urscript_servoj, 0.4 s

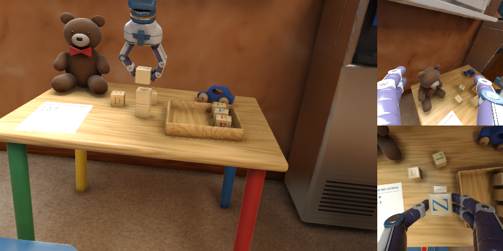R joints 84 -1 72 0 8 90, 577 -216 132, 33 1 -94, 2 -100 0, 35, tips 0 -26 145, 12 27 146, -12 27 146. L joints 103 -3 95 -34 63 101, 662 85 371, 76 -53 -37, -54 -84 10, 126, tips 0 75 145, 12 -74 147, -12 -74 147. Torso joints 734. Camera -284 -358 333, 93 1 -37, 5 -99 10
servoj([1.4634, -0.0162, 1.2487, -0.0059, 0.1399, 1.5740]) # right
rq_move(184) # right
set_thumb([0.000, -0.026, 0.145]) # right
set_index([0.012, 0.027, 0.146]) # right
set_middle([-0.012, 0.027, 0.146]) # right
servoj([1.8044, -0.0481, 1.6615, -0.5945, 1.0990, 1.7581]) # left
rq_move(0) # left
set_thumb([0.000, 0.075, 0.145]) # left
set_index([0.012, -0.074, 0.147]) # left
set_middle([-0.012, -0.074, 0.147]) # left
set_torso([0.734])

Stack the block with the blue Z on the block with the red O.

servoj([1.4575, -0.0143, 1.2385, -0.1453, 0.1361, 1.7169]) # right
rq_move(214) # right
set_thumb([0.000, -0.014, 0.141]) # right
set_index([0.012, 0.018, 0.144]) # right
set_middle([-0.012, 0.017, 0.144]) # right
